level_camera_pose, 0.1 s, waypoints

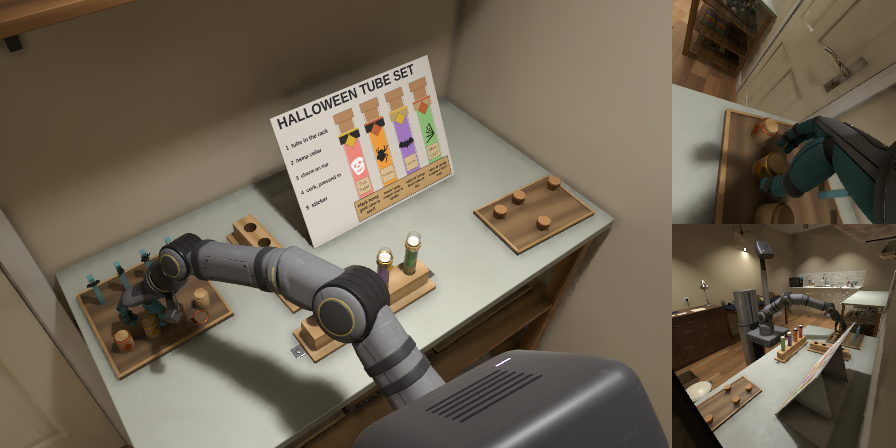R -356 908 580, 0 100 0, -100 0 10, 44, tips 13 11 104, 20 67 105, 5 68 105. Base. Camera 960, 0 74 67, 100 0 0
R411727395500600500400500510044t500500500i500500500m500500500 B500500500

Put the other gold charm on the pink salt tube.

R411728395500600500400500510043t500501500i500501500 B500501500
